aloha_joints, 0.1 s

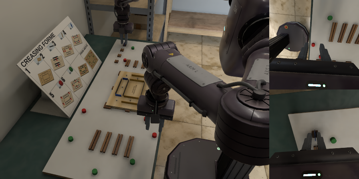R joints 85 29 -117 32 -69 22 9, 621 -398 40, 0 0 -100, -100 0 0, 15. L joints 118 72 -125 134 -78 0 59, 334 277 137, 0 0 -100, 100 0 0, 32. Torso joints 781. Base. Camera 295 738 733, 16 -72 -68, -98 -22 0
[2.056, 1.263, -2.188, 2.341, -1.364, -0.008, 1.033, 0.29, 1.479, 0.499, -2.048, 0.553, -1.203, 0.390, 0.149, 0.14, 0.781, 0.000, 0.000, 0.000]

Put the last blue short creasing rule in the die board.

[2.055, 1.262, -2.188, 2.340, -1.363, -0.007, 1.033, 0.29, 1.478, 0.499, -2.048, 0.553, -1.204, 0.389, 0.149, 0.03, 0.781, 0.000, 0.000, 0.000]
